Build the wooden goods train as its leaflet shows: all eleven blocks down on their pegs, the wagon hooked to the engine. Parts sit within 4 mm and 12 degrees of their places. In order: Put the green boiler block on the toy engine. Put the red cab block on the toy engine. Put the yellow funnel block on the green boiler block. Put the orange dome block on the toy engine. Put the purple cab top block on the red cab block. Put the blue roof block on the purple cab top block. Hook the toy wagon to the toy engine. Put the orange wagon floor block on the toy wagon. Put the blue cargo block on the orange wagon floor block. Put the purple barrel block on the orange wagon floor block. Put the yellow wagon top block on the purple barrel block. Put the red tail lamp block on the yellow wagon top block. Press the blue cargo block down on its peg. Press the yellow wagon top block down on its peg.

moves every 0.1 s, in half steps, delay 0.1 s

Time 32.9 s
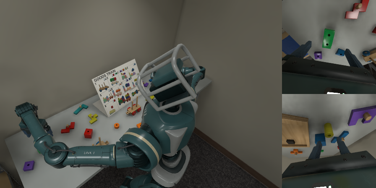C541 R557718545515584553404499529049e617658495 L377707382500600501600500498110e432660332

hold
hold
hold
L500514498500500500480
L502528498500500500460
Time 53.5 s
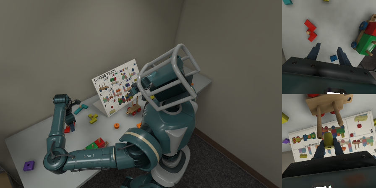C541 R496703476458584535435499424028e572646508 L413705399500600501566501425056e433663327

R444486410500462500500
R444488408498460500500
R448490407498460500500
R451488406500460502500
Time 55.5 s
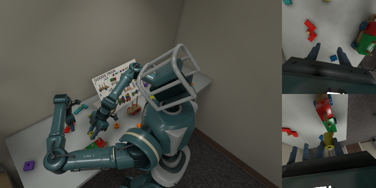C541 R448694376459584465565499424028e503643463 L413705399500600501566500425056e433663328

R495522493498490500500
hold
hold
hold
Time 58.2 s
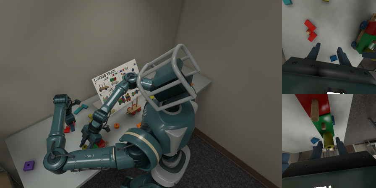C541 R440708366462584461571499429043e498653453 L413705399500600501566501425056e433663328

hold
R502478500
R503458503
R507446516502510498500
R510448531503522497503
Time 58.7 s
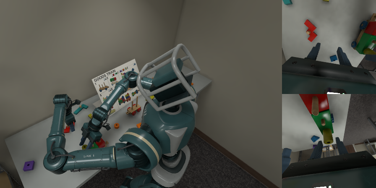C541 R441703367462584461570499429043e499651453 L413705399500600501566501425056e433663328

R517458543503532497500
R522472548503538495495
R526482551506540493500
R524488550506540493500
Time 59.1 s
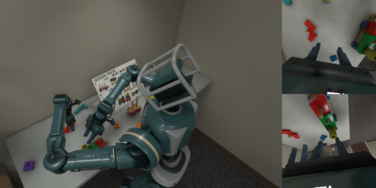C541 R445695376457586473551499414041e501642457 L413705399500600501566500425056e433663328

R526490551504538493500
R527490553502540492500
R530492551502540492500
R530494551502540492503
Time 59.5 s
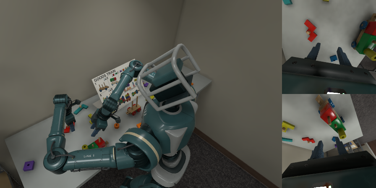C541 R450693387456589487525499403041e504637461 L413705399500600501566500425056e433663327

R530496549502540492500
R530496549502538492494e514476511
R530494549500540492500
R530490551500540492500
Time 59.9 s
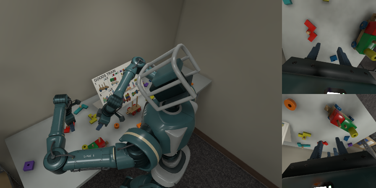C541 R457692397459591500497499400038e507632464 L413705399500600501566500425056e433663327

R530492549498540491500
R528492549498540491500
R529494547498538491500
R529494545499538494500
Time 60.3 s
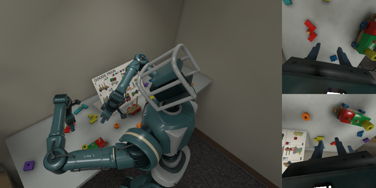C541 R463690407466593510468498405038e510629469 L413705399500600501566501425056e433663327

R529494547497540493503
R530494549497540493500
R532492550495540493495
R533492548495538493494
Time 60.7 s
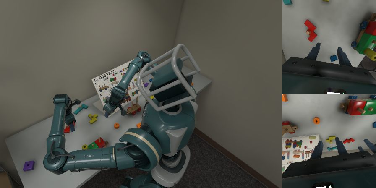C541 R469688417474595517443498418041e514628474 L413705399500600501566501425056e433663327

R531490548495538493500
R528492549495540495500
R528494549495540495500
R530496549495540495500
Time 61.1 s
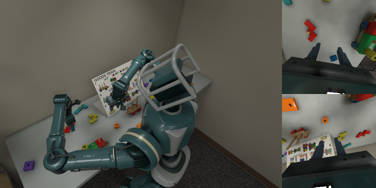C541 R476687428483597519422498438035e520627480 L413705399500600501566501425056e433663327

R531496548495538495500
R529494545495538497503 L502500500
R529494545493540496500e540496531 L517496508
R531492548493540496500 L535494516
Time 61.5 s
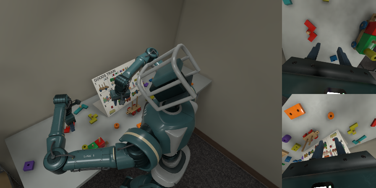C541 R482686437491598518408498462038e527627487 L413705399500600501566501425056e433663327

R529492545492538498496 L562498528
R530492543494540499500 L581510534
R529492545494540499500 L596522539e499508524
R529494545492540498500 L598530537
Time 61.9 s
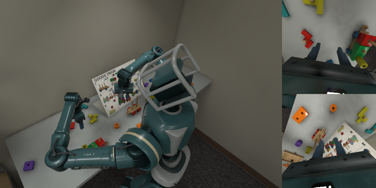C541 R488684447497599515401498490034e536627494 L427706405500600501566501425056e433663330

R527494547492540500500 L600530540
R526492549494540501500 L599532542
R529492547494538501500 L598532539
R531494546494538501500e559504521 L596532537
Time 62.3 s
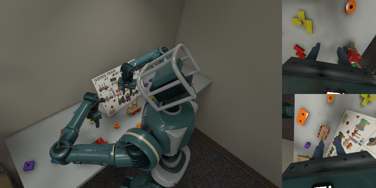C541 R494683457500600510402498519034e547629499 L447712413499600500566501425056e433667339

R532496544493540503500 L594532537
R530498543493540503500 L592534538
R527500545493540503500 L585538541
R527502545493538503500 L574538538
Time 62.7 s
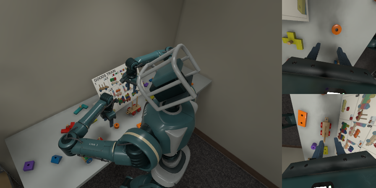C541 R501682466501600504411498546034e560631504 L467719421500600500566501425056e436671352

R527504545495538503500 L556538526
R524506540495534503500 L534530513
R517510526497526503500 L515516505
R511512515497518503500
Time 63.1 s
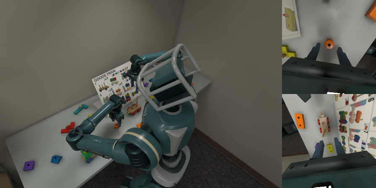C541 R506683474499600500426499567034e571635506 L477726426500600500566500425056e440676361

R505508507500510502500
L500500500
hold
hold
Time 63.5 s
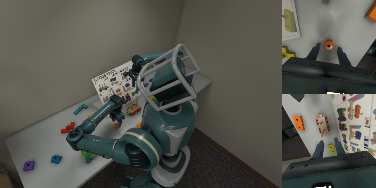C541 R507684475497600500430498572034e575637506 L477726426500600501566500425056e440677362

L500516500
L502530500
L500536500
L498532500
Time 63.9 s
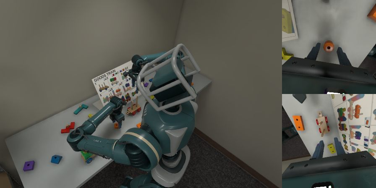C541 R507684475498600500430498572034e575637506 L477730426500600501566500425056e440678361

L498520498
hold
L500500500
L500500500500500500470
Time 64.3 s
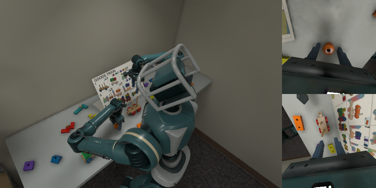C541 R507684475498600500430498572034e575637506 L477734426500600501566500425056e441680361

hold
hold
hold
hold
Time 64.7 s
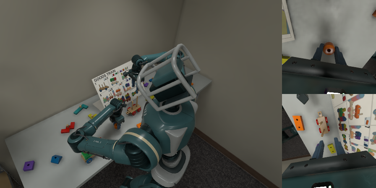C541 R507684475498600500430498572034e575637506 L477734426500600501566500425035e441680361

hold
L500496500
L500478500
L500460498
L500454498
L498460500
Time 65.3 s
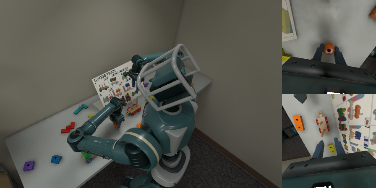C541 R507684475498600500430498572034e575637506 L477729426500600501566501425035e440678361

L500474500
hold
hold
hold
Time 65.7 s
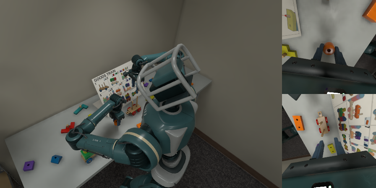C541 R507684475498600500430498572034e575637506 L477724426500600501566501425035e439675361

L495480493
L490458481
L478442460
L468440438500498500500
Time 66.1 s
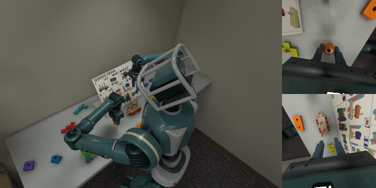C541 R507684476498600500430498572034e575637506 L476718423500600501566501425035e438673360

L457438423e473448418
L447440413e475442398
L444446408498498500500
L444454406
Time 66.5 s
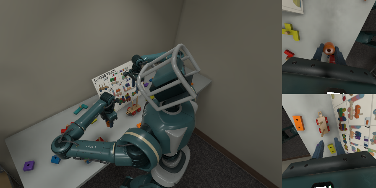C541 R507684476497600500430498572034e575637506 L466706407500600501567501426035e433664344

L445458402498498500500
L450464399
L452474400
L456486409500498500500
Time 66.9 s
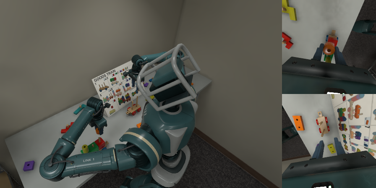C541 R507684475497600500430498572034e575637506 L456698387500600501568501426035e434659319

L467508436
L482524468
L492522488
hold
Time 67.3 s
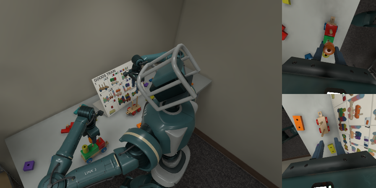C541 R507684475498600500430498572034e575637506 L450700375500600501568501427035e440659302

hold
hold
L499516504
L499534506
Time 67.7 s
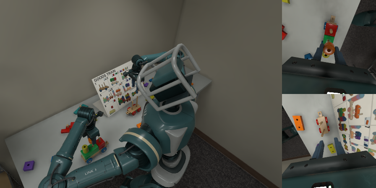C541 R507684475498600500430498572034e575637506 L450700375500600501568501427035e440660302

L499540506
L497534503
L498530502
L498530500
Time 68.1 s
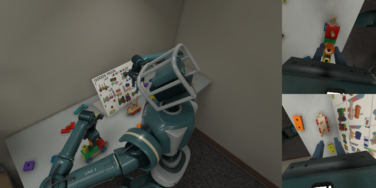C541 R507684475498600500430498572034e575637506 L449708376500600501568501427035e440662302

L500528498
L500524498
L502514498
hold
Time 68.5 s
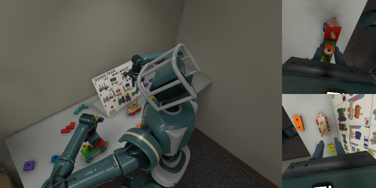C541 R507684475498600500430498572034e575637506 L449713376500600501568501427035e441664301

hold
L500500500
L500500500500500500514
hold
hold
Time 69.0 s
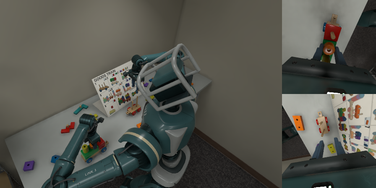C541 R507684475498600500430498572034e575637506 L449713376500600501568501427040e441665301

hold
hold
hold
L500480500
L496456499500502500503
